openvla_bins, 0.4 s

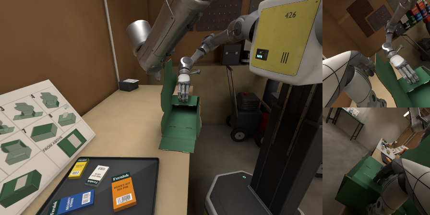R 138 -48 890, -2 99 16, -22 15 -96, 55, tips 13 15 134, 25 87 136, 7 87 135, -11 87 131. L -1 -154 672, 12 64 76, -14 77 -62, 67, tips 12 -9 134, 25 -92 136, 7 -93 135, -12 -94 131. Camera 1263, -4 -90 -43

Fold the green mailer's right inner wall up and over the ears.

128 133 129 152 128 123 135 128 128 128 128 128 128 127 127 128 128 128 128 128 128 128 128 128 128 165 128 128 128 128 128 128 128 128 128 128 128 128
